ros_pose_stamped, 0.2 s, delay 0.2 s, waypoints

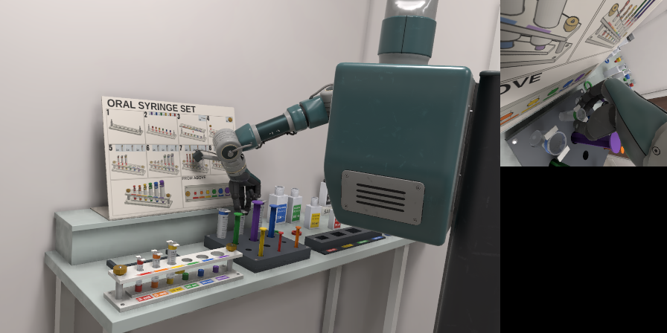R 524 -375 101, -17 -1 -99, 15 -99 -2, 18, tips 15 27 124, 23 61 126, 6 58 126, -10 40 66, -21 39 60. Base. Camera -87 645 411, 50 -85 -15, -85 -52 10
pose: {position: {x: 0.5244, y: -0.3754, z: 0.1011}, orientation: {x: -0.994, y: -0.074, z: 0.085, w: 0.001}}
gripper: {position: 0.0181}
thumb: {thumb_x: 0.0151, thumb_y: 0.0267, thumb_z: 0.1243}
index: {index_x: 0.0234, index_y: 0.0613, index_z: 0.1255}
middle: {middle_x: 0.0064, middle_y: 0.0585, middle_z: 0.1257}
ring: {ring_x: -0.0099, ring_y: 0.0399, ring_z: 0.0660}
little: {little_x: -0.0210, little_y: 0.0387, little_z: 0.0598}
base: {forward: 0.0000, left: 0.0000, turn_left: 0.000}

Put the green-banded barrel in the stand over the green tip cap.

pose: {position: {x: 0.5245, y: -0.3747, z: 0.1553}, orientation: {x: -0.994, y: -0.067, z: 0.084, w: -0.002}}
gripper: {position: 0.0019}
thumb: {thumb_x: 0.0159, thumb_y: 0.0360, thumb_z: 0.1232}
index: {index_x: 0.0232, index_y: 0.0558, index_z: 0.1238}
middle: {middle_x: 0.0065, middle_y: 0.0568, middle_z: 0.1235}
ring: {ring_x: -0.0098, ring_y: 0.0404, ring_z: 0.0613}
little: {little_x: -0.0201, little_y: 0.0387, little_z: 0.0564}
base: {forward: -0.0003, left: 0.0001, turn_left: 0.001}
